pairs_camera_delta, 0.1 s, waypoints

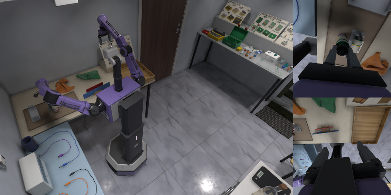R -396 -536 1617, -6 68 73, 70 -50 52, 94. L -872 27 1540, -6 68 73, -64 -59 49, 35. Base. Camera 1372, 6 -68 -73

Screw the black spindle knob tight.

R: position x=-2 y=+1 z=+1 rotation rx=+0.0 ry=+0.0 rz=-0.1 | L: position x=-2 y=+4 z=+2 rotation rx=-2.4 ry=+28.1 rz=+30.4 grip=-11 | base forward=+0 left=+0 turn_left=+0.0
